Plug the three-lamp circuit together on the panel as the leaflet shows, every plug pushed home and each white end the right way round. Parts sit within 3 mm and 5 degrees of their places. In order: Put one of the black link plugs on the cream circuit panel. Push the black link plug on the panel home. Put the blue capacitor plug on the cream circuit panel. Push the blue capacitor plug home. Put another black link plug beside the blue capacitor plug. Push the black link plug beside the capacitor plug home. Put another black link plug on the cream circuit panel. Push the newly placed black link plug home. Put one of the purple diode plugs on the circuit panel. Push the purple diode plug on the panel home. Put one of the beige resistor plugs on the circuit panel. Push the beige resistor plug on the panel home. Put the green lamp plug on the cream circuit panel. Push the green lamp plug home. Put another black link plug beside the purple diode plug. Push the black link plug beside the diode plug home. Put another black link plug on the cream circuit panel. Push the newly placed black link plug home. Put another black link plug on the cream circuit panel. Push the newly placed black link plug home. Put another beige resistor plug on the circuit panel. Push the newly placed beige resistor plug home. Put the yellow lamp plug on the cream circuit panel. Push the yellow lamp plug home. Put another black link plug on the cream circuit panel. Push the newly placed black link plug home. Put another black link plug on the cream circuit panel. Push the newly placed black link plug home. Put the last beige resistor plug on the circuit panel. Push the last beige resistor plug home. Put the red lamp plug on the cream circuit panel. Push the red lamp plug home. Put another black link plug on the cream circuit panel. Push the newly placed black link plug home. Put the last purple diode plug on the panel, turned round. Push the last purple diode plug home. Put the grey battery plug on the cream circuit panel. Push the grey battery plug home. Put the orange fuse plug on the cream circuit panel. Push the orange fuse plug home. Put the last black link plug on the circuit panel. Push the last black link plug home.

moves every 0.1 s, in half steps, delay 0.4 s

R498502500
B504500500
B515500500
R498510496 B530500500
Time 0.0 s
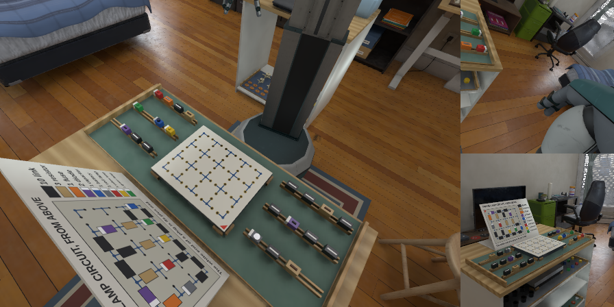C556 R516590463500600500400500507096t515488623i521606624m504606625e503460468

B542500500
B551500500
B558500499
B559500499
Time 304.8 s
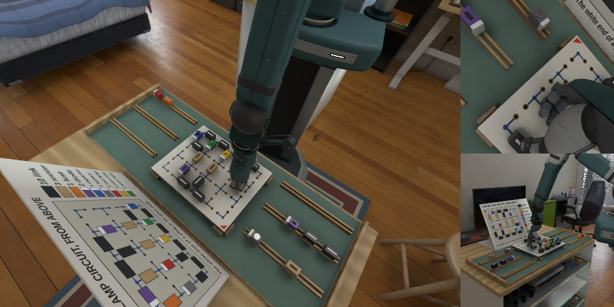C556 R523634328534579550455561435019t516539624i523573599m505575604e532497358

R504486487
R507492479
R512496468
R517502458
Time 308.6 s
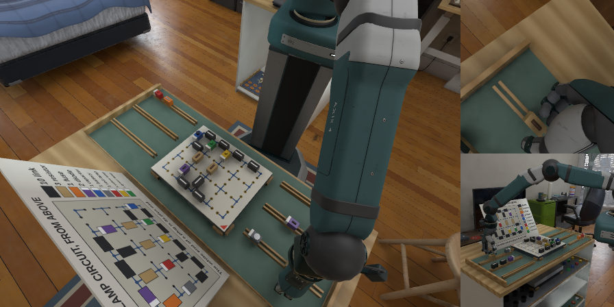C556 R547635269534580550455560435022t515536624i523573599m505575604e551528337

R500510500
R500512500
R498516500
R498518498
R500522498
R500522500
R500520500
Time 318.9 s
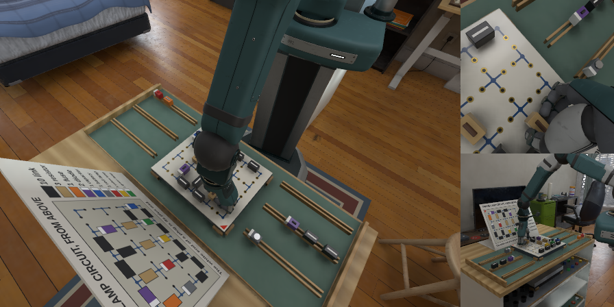C556 R494634311450580534566560455012t518548620i523574599m505575604e527509353

Rt499493502
Rt499500500
Rt500504499
Rt500506499
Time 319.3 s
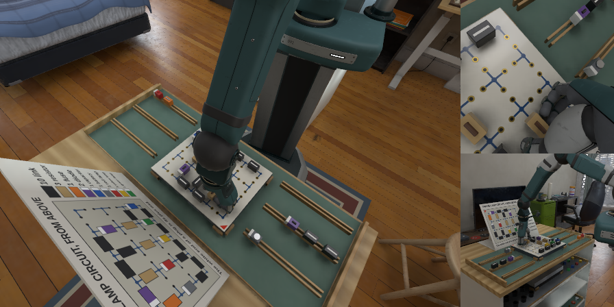C556 R494635311450580534566560455027t515533625i523574599m505575604e527509353

Rt501505499
hold
hold
R500506500
R500502498
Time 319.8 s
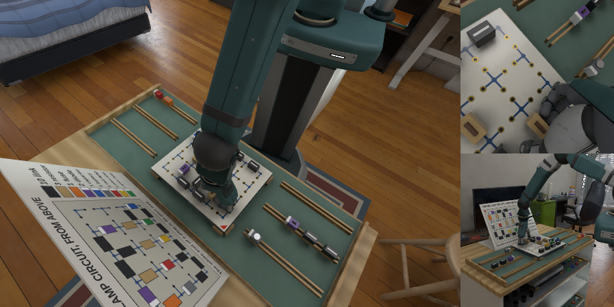C556 R494635311450580534566560455023t515537624i523574599m505575604e527509353

R500496498
R502490500
R506490497
R507494493
R513500490
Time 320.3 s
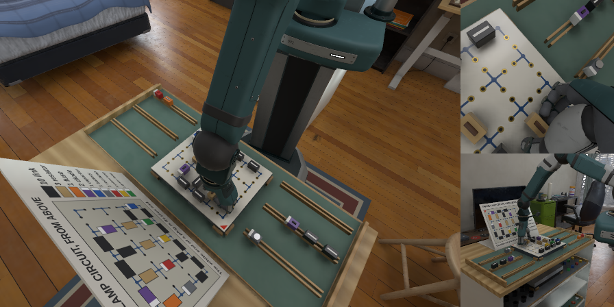C556 R494634311450580534566560455021t515538624i523574599m505575604e527508353

R521504487
R521506489
R515508490
R507510495
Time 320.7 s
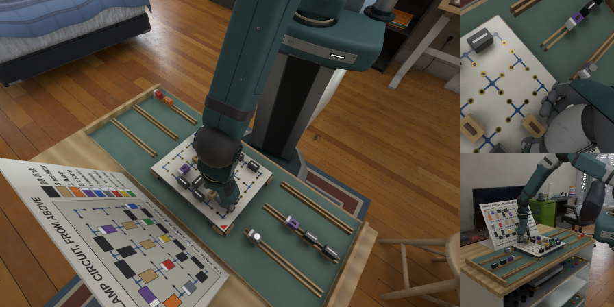C556 R496630310450580534566560455021t515538624i523574599m505575604e529506354

R502512500
R500512500
R500514500
R502516500
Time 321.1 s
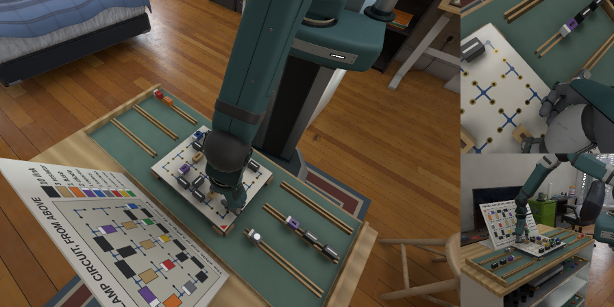C556 R500630307450580534566560455021t515538624i523574599m505575604e531506352

R502516500
R500518498t500502500
R500520498t500505499
R500520500t501507498
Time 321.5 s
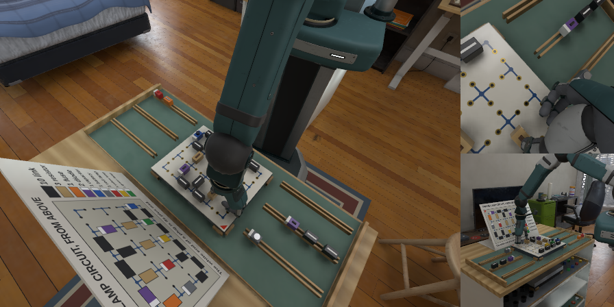C556 R500631307450580534566560455022t515538624i523574599m505575604e530507352

R500520502t501508498
R500522502t501508498
R498522502t501509497
R498520502t502507498
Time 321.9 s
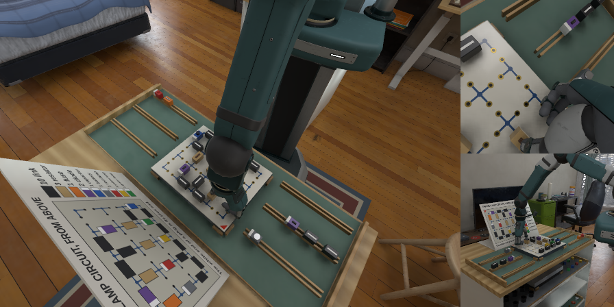C556 R500633307450580534565560455022t515537624i523574599m505575604e530508351

hold
hold
R500514500t502506498
R500508502t502506498
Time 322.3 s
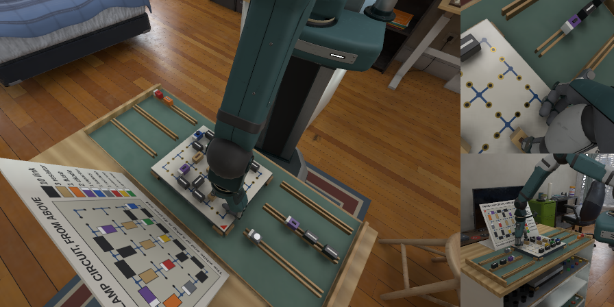C556 R500634307450580534565560455021t515539624i523574599m505575604e530509351

R498498502
R498490502t502505498
R501488510t500503499
R505492524t498502499
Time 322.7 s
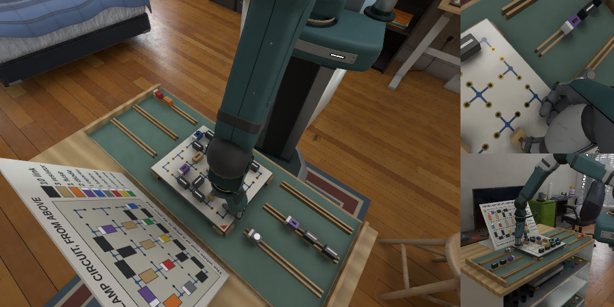C556 R500634307450580534566560455021t515539624i523574599m505575604e530509351

R507498543500502500500t497501500
R512504563500504500500
R513508571500504500500
R513510571502504500500
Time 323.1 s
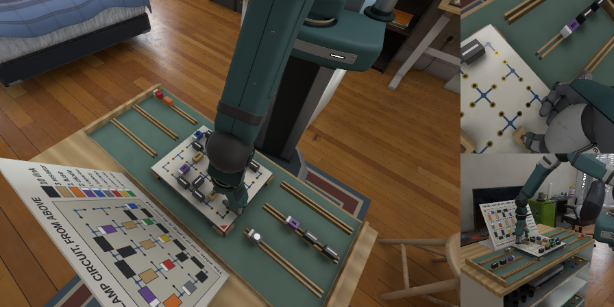C556 R500630310450580534566560455015t516545622i523574599m505575604e531505353

R513508571502504500500
R510508565500504500500
R508512547
R503518528
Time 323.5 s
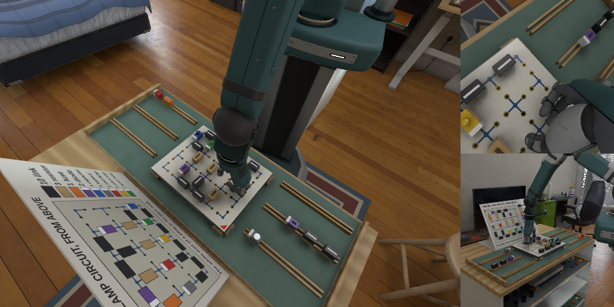C556 R503630324451580535564560453015t514545622i523574599m505575604e531498359

R501520510
R500520502
R500516500
hold
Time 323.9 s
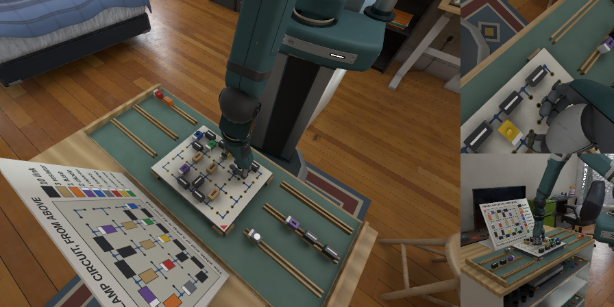C556 R505631335451580536563560452015t514545622i523574599m505575604e530494362

hold
R498508502
R497510506
R497512506
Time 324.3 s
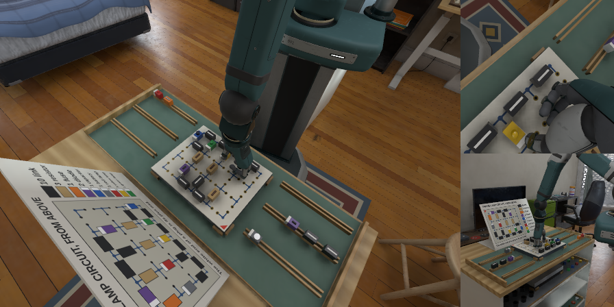C556 R505632335452580536563560452015t514545622i523574599m505575604e529495361

R497514504
R498514502
R500514502
R500516500t502500500
R500516500t504500500
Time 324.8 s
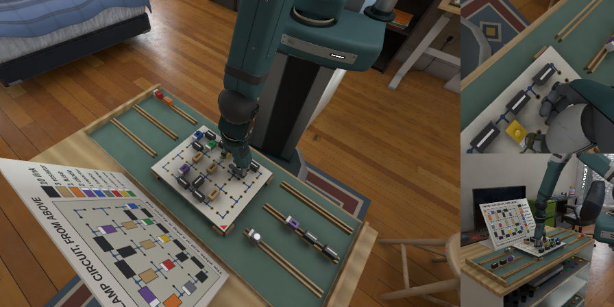C556 R504633336452580536563560452015t514545622i523574599m505575604e528496361

R500516500
R500516502
Rt504502500
hold
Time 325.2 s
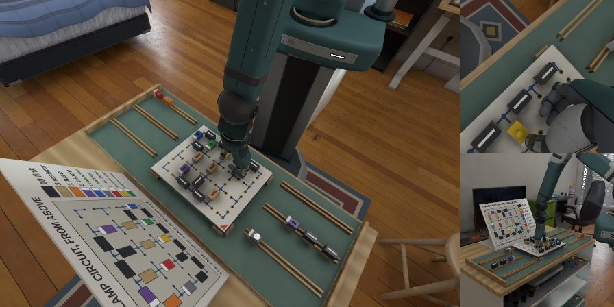C556 R504634336451580536563560452016t514543623i523574599m505575604e528496361

Rt504503499
Rt504503499
Rt502503499
Rt502502500
R499512504
R499506504
R499498504
R500488502
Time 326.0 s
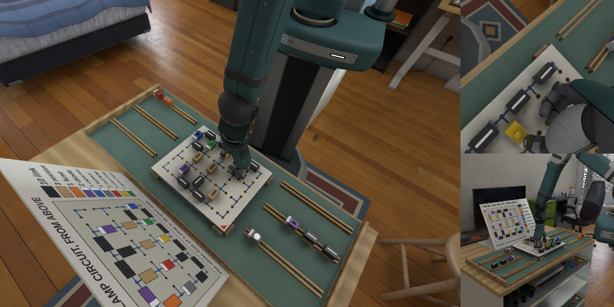C556 R504634336451580536563560452018t515542623i523574599m505575604e528496361

R500480500t500501499
R498480500t498501499
R496482502500502500500
R495490505502504500500
R493496507500506500500
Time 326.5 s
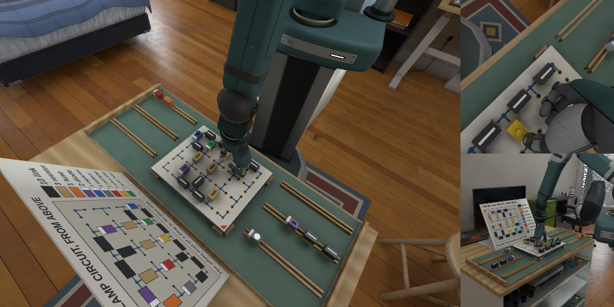C556 R504631336452580536563560452016t517544623i523574599m505575604e529493363

R488502514500510500500
R485506522500512500500
R479508529500516500500
R472508532500518500500
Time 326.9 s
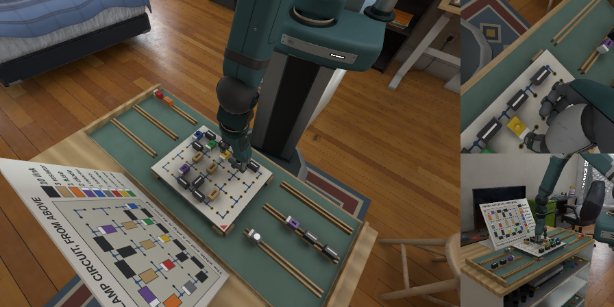C556 R503626337452580537563560451015t515545622i523574599m505575604e530490366

R466508536500522500500
R463508543500526500500
R458506548500530500500
R454506550500532500500
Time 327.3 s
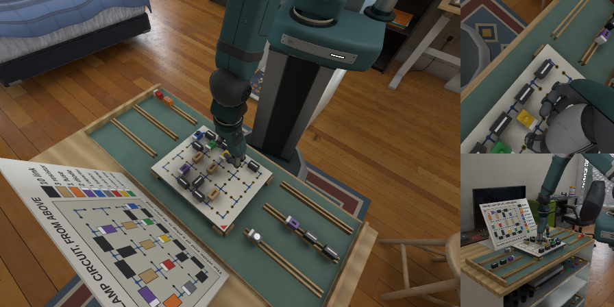C556 R498625344457580543556560443015t515545622i523574599m505575604e526490369

R452508552500532500500
R450510553500532500500
R450510555500532500500
R453508556500534500500
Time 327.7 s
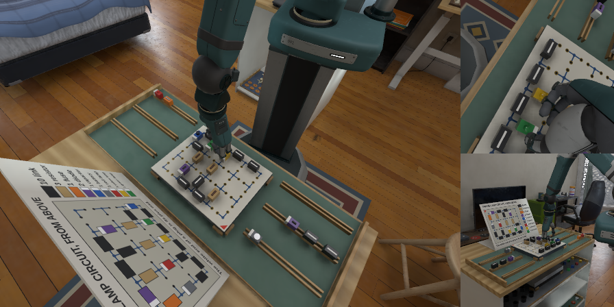C556 R490625354468580551542560432015t515545622i523574599m505575604e520489375

R453508558500534500500
R453508558500532500500
R453508558500532500500
R455506558500532500500
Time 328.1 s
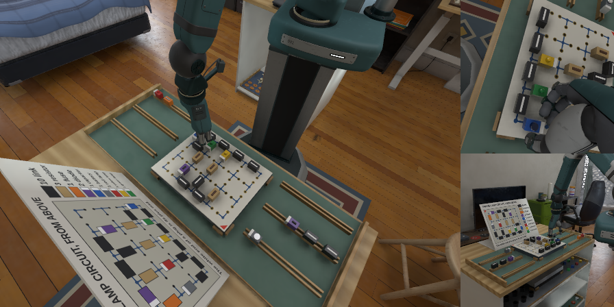C556 R481626365480580557526560425015t515545622i523574599m505575604e513490382

R455504558500532500500
R453504558500534500500
R453504558500534500500
R453504556500532500500
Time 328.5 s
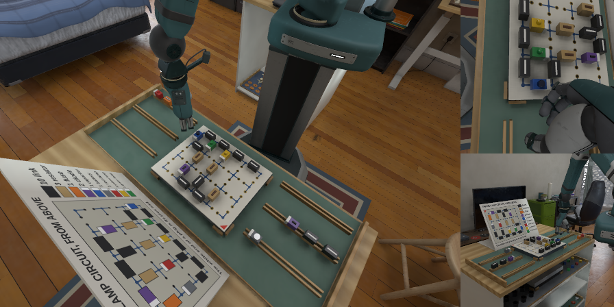C556 R471626378495580560506561421015t515545622i523574599m505575604e506491391

R455508556500532500500
R454510554500532502500
R456510552500528500500
R460510547500526500500
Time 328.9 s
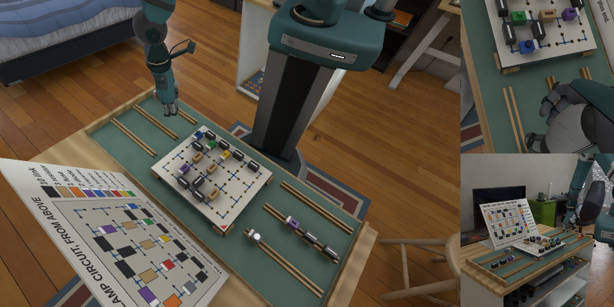C556 R461625391511580560486561422015t515545622i523574599m505575604e501493400

R465508541500524502500
R470506534500520502500
R475506527500516500500
R480510521500512500500
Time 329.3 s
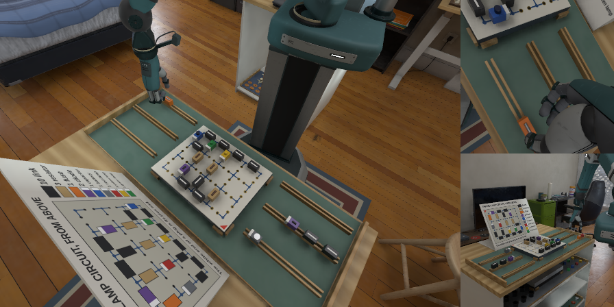C556 R452625403525579555468561427015t515545622i523574599m505575604e496497407

R486514514500508500500
R491516509500506500500
R497522504
R498530500
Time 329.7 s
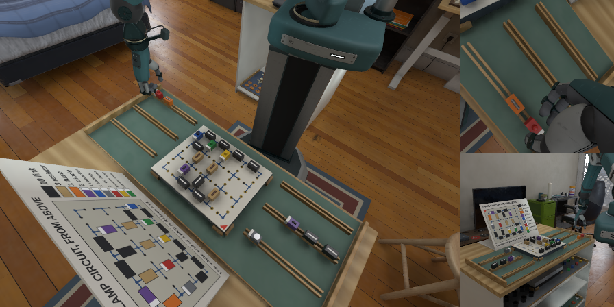C556 R445625409532580551458561433015t515545622i523574599m505575604e494499412

R500534500
R500532500
R502524500
R502516500
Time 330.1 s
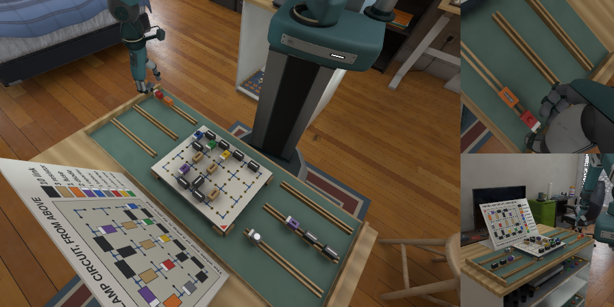C556 R444628411534580550455561434015t515545622i523574599m505575604e492502412

hold
R500510500
hold
hold
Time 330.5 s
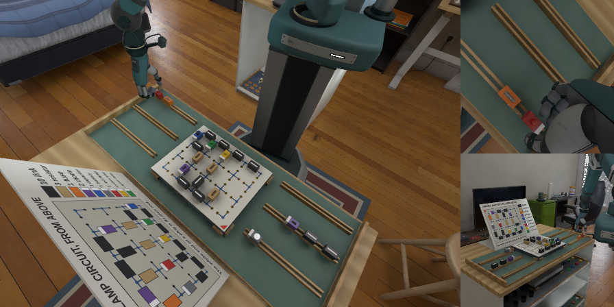C556 R444632411534580550455561434015t515545622i523574599m505575604e490505412

Rt500496501
Rt500493502
Rt501493502
Rt500494502
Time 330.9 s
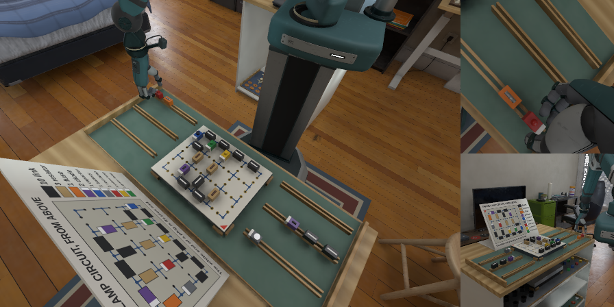C556 R444632411534580550455561434015t515544622i523574599m505575604e490505412

Rt500496501
hold
hold
hold
hold
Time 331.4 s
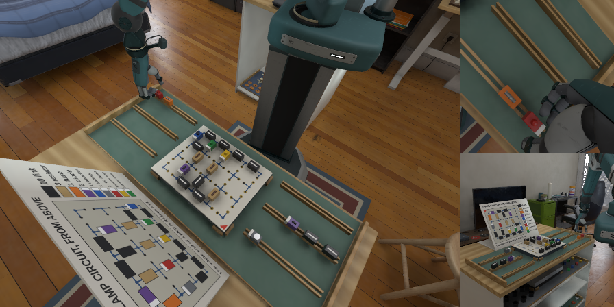C556 R444632411534580550455561434023t515537624i523574599m505575604e490505412

hold
R500512500
R498520500
R498526500
R500530500
R500530500
R500526500
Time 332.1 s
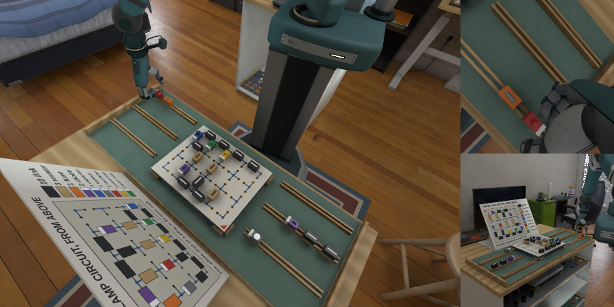C556 R444634411534580550455561434024t515536624i523574599m505575604e490506412

R500520500
R500514502
hold
hold
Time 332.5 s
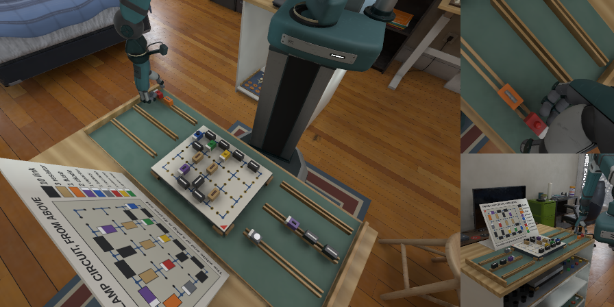C556 R444638411534580550455561434024t515536624i523574599m505575604e488509412

R502508500
hold
R500508500
hold
hold
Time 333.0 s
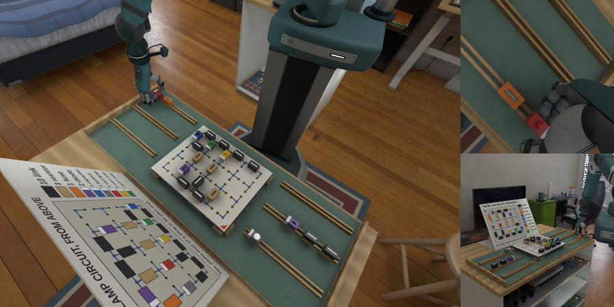C556 R444639411534580550455561434024t515536624i523574599m505575604e488510412

Rt501507498
Rt502510497
Rt502510497
Rt502509496
Rt502509496
Rt502509496
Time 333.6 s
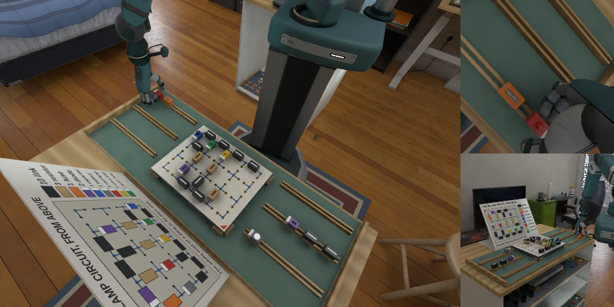C556 R444639411534580550455561434017t516543622i523574599m505575604e488510412

Rt502509496
Rm500499500
Rt501508496i500499500
hold
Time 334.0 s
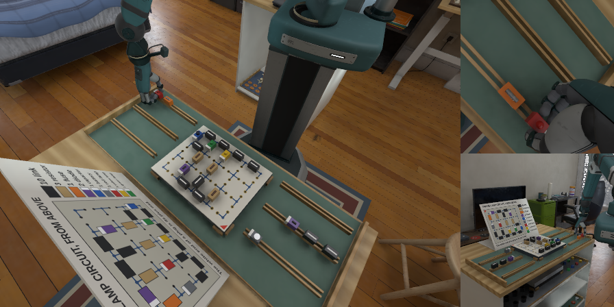C556 R444639411534580550455561434011t518549620i523575599m505576604e488510412

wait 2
R500508500
R500504500
R500502502
R500498502
R500492500
R500486498
R500484498
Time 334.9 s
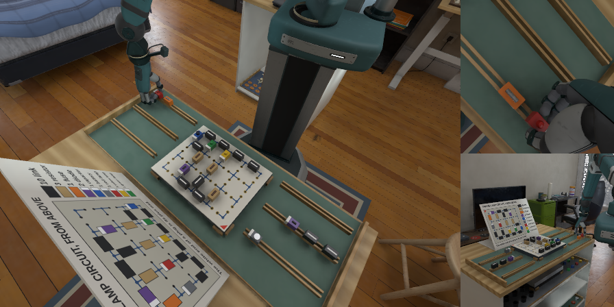C556 R444638411534580550455561434011t518549620i523575599m505576604e488509412

R500480498
R502478498500498500500
R505478493500496500500
R509480489500494500500
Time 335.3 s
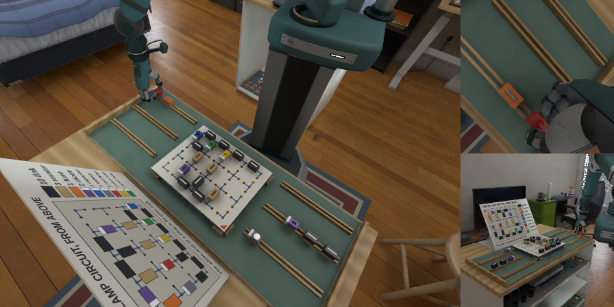C556 R444635411534580550455561434011t518550620i523575599m505576604e490506412

R510484483500492500500
R515488478500490498500
R521492473500486500500
R526498466500484500500
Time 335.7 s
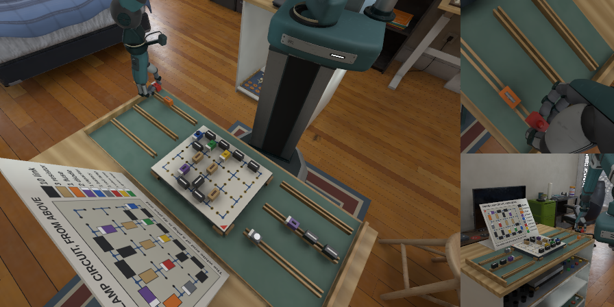C556 R445628410532580551457560433011t518550620i523575599m505576604e493501411

R529502456500480500500
R532504450500476498500
R536506447500474498500
R537506445500472500500
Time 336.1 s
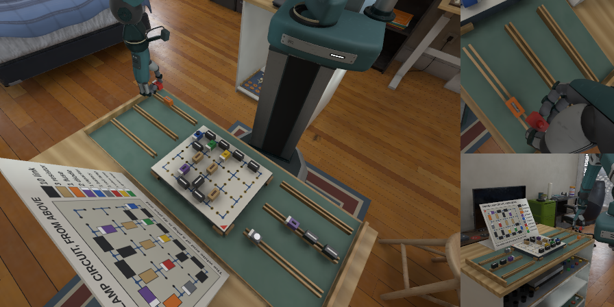C556 R449624404527580554464560429011t518550620i523575599m505576604e496497408

R541508442500472500500
R545510440500470500500
R543510440500470500500
R543508438500470500500
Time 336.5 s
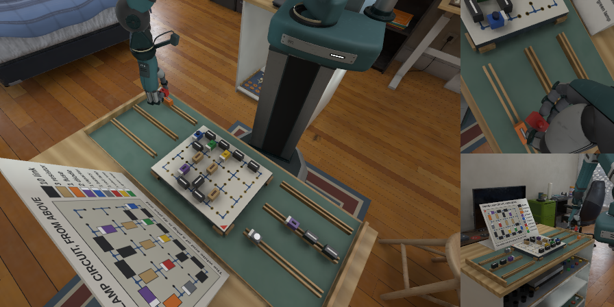C556 R455624394518580558477561424011t518550620i523575599m505576604e500494400

R543506438500470500500
R542506436500468500500
R545506438500470500500
R545506440500470500500
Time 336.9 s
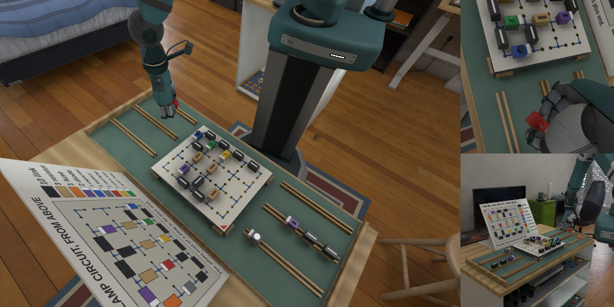C556 R465624379502580560497560420011t518550620i523575599m505576604e505492392

R545508440500470500500
R543510440500470500500
R543510440500468500500
R543510440500468500500
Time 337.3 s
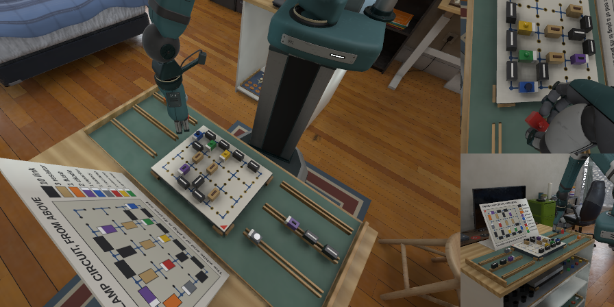C556 R473623367489580559514560421011t518550620i523575599m505576604e511490383

R541508440500470500500
R539508439500470500500
R539510439500470500500
R539510441500470500500
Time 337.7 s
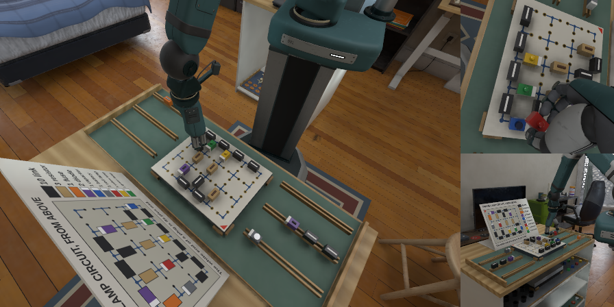C556 R483624353475580555532560427011t518550620i523575599m505576604e518491375

R537508445500472500500
R534506449500474500500
R533506458500476500500
R530508462500480500500
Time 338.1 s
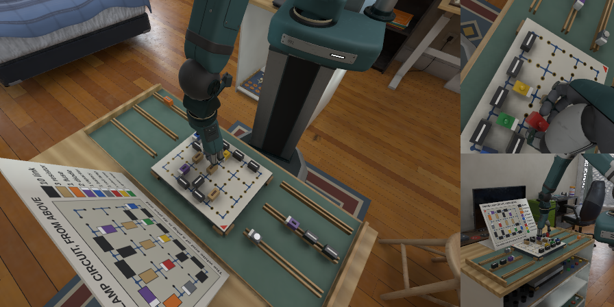C556 R492624338462580547550560438011t518550620i523575599m505576604e524492368

R524508469500484500500
R519508475500486500500
R514508480500488500500
R510510483500492500500
